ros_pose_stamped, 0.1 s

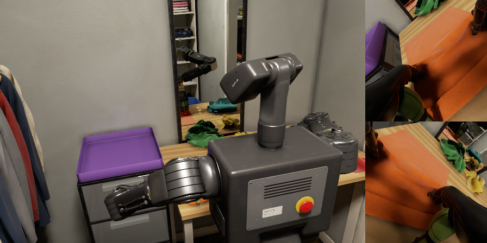R 440 -75 816, -3 0 -100, 100 6 -3, 96, tips 15 -11 123, 21 110 122, 4 116 123, -13 104 122, -27 98 106. L 427 110 815, -3 0 -100, -100 -4 3, 96, tips 15 20 120, 21 -111 122, 4 -116 122, -13 -104 122, -28 -102 103. Base. Camera -530 324 1580, 90 -18 -40, -22 -97 -6
right_pose: {position: {x: 0.4398, y: -0.0751, z: 0.8163}, orientation: {x: -0.686, y: -0.727, z: 0.012, w: 0.010}}
right_gripper: {position: 0.0960}
right_thumb: {thumb_x: 0.0150, thumb_y: -0.0115, thumb_z: 0.1230}
right_index: {index_x: 0.0213, index_y: 0.1103, index_z: 0.1223}
right_middle: {middle_x: 0.0039, middle_y: 0.1161, middle_z: 0.1226}
right_ring: {ring_x: -0.0129, ring_y: 0.1042, ring_z: 0.1220}
right_little: {little_x: -0.0270, little_y: 0.0979, little_z: 0.1056}
left_pose: {position: {x: 0.4268, y: 0.1100, z: 0.8153}, orientation: {x: 0.720, y: -0.694, z: -0.009, w: 0.009}}
left_gripper: {position: 0.0960}
left_thumb: {thumb_x: 0.0150, thumb_y: 0.0203, thumb_z: 0.1199}
left_index: {index_x: 0.0211, index_y: -0.1115, index_z: 0.1218}
left_middle: {middle_x: 0.0044, middle_y: -0.1162, middle_z: 0.1222}
left_ring: {ring_x: -0.0130, ring_y: -0.1040, ring_z: 0.1216}
left_little: {little_x: -0.0283, little_y: -0.1023, little_z: 0.1031}
base: {forward: 0.0000, left: 0.0000, turn_left: 0.000}

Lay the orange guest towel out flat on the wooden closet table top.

right_pose: {position: {x: 0.4402, y: -0.0753, z: 0.8154}, orientation: {x: -0.686, y: -0.727, z: 0.013, w: 0.012}}
right_gripper: {position: 0.0958}
right_thumb: {thumb_x: 0.0152, thumb_y: -0.0121, thumb_z: 0.1226}
right_index: {index_x: 0.0214, index_y: 0.1081, index_z: 0.1230}
right_middle: {middle_x: 0.0039, middle_y: 0.1171, middle_z: 0.1236}
right_ring: {ring_x: -0.0129, ring_y: 0.1066, ring_z: 0.1220}
right_little: {little_x: -0.0280, little_y: 0.1049, little_z: 0.1016}
left_pose: {position: {x: 0.4271, y: 0.1101, z: 0.8141}, orientation: {x: 0.719, y: -0.695, z: -0.010, w: 0.012}}
left_thumb: {thumb_x: 0.0150, thumb_y: 0.0131, thumb_z: 0.1225}
left_index: {index_x: 0.0211, index_y: -0.1055, index_z: 0.1248}
left_middle: {middle_x: 0.0044, middle_y: -0.1172, middle_z: 0.1232}
left_ring: {ring_x: -0.0130, ring_y: -0.1063, ring_z: 0.1218}
left_little: {little_x: -0.0271, little_y: -0.1027, little_z: 0.1034}
base: {forward: -0.0001, left: 0.0000, turn_left: 0.000}
